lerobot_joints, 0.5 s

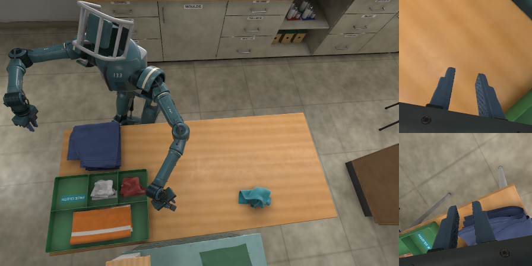R joints 95 44 -82 94 -97 91 -58, 539 -213 201, 26 1 -97, -92 -31 -25, 20. L joints 90 61 -91 57 -109 87 -117, 512 604 115, -1 34 -94, 92 -38 -14, 30. Torso joints 344. Base. Camera 572 700 1323, -37 -12 -92, -48 87 8
{"right_j1.pos": 94.8, "right_j2.pos": 44.3, "right_j3.pos": -81.7, "right_j4.pos": 94.5, "right_j5.pos": -96.7, "right_j6.pos": 91.2, "right_j7.pos": -58.4, "right_grip.pos": 18, "left_j1.pos": 89.6, "left_j2.pos": 61.5, "left_j3.pos": -91.4, "left_j4.pos": 57.3, "left_j5.pos": -109.2, "left_j6.pos": 87.4, "left_j7.pos": -117.2, "left_grip.pos": 27, "t1.pos": 344.3, "forward.pos": 0.0, "left.pos": 0.0, "turn_left.pos": 0.0}

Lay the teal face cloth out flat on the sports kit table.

{"right_j1.pos": 94.8, "right_j2.pos": 44.2, "right_j3.pos": -81.7, "right_j4.pos": 94.4, "right_j5.pos": -96.7, "right_j6.pos": 91.2, "right_j7.pos": -58.4, "right_grip.pos": 18, "left_j1.pos": 89.6, "left_j2.pos": 61.4, "left_j3.pos": -91.4, "left_j4.pos": 57.2, "left_j5.pos": -109.2, "left_j6.pos": 87.4, "left_j7.pos": -117.2, "left_grip.pos": 27, "t1.pos": 344.3, "forward.pos": -56.0, "left.pos": 79.6, "turn_left.pos": 0.1}
